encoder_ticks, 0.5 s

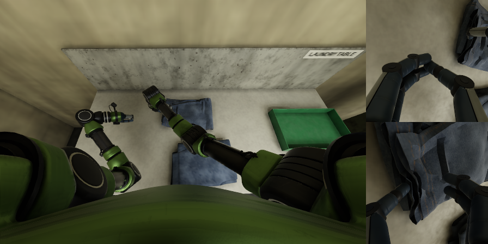R joints -41 37 59 0 -83 135, 564 118 71, 9 -52 -85, -15 -85 50, 55, tips 0 -37 146, 12 35 147, -12 35 146. L joints 40 3 108 72 -115 81, 472 335 130, 38 -34 -86, 5 -92 38, 0, tips 0 3 143, 12 -2 145, -12 -1 145. Torso joints 658. Base. Head 0 63. Camera 97 3 824, 45 0 -89, 0 -100 0
1581,2464,2720,2051,1108,3585,55,0,-37,146,12,35,147,-12,35,146,2504,2086,3274,2869,738,2971,0,0,3,143,12,-2,145,-12,-1,145,658,0,0,2048,2049,2765

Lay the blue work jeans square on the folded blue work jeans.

1564,2457,2733,2067,1169,3590,54,0,-36,146,12,35,147,-12,35,146,2504,2086,3274,2869,738,2971,0,0,-7,138,12,5,141,-12,8,141,658,0,0,2048,2049,2765
